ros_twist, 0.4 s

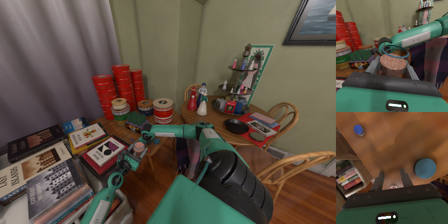R 620 -493 22, 27 -9 -96, -32 -95 0, 46. L 505 -353 206, 22 -98 0, -94 -21 -28, 65. Camera 108 -77 722, 50 -70 -52, -81 -58 0

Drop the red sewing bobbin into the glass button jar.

right_twist: {linear: {x: -0.075, y: 0.030, z: -0.007}, angular: {x: 0.00, y: 0.00, z: 0.00}}
right_gripper: {position: 0.046}
left_twist: {linear: {x: 0.000, y: 0.000, z: 0.000}, angular: {x: 0.00, y: 0.00, z: 0.00}}
left_gripper: {position: 0.055}
